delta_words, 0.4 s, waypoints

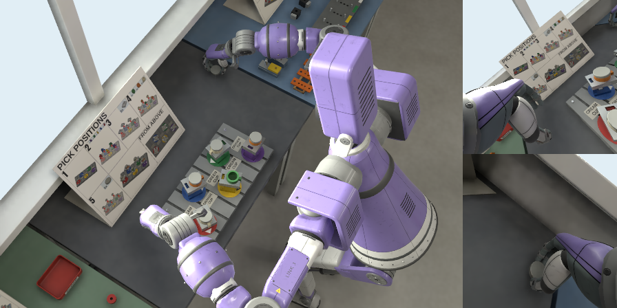R -19 1606 1182, 0 100 0, -90 0 43, 31, tips 16 23 124, 24 70 125, 6 70 125, -10 40 63. L -166 1442 512, 0 100 0, 76 0 -65, 53, tips 15 -13 124, 24 -80 125, 6 -81 125, -10 -40 66. Base. Camera 1623, 2 89 46, 100 -2 0

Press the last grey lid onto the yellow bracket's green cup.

R left 1 up 39 close 15t502533488i498482494m500482493r500500496 L right 0 open 1t500500500i500500500m500500500r500500500
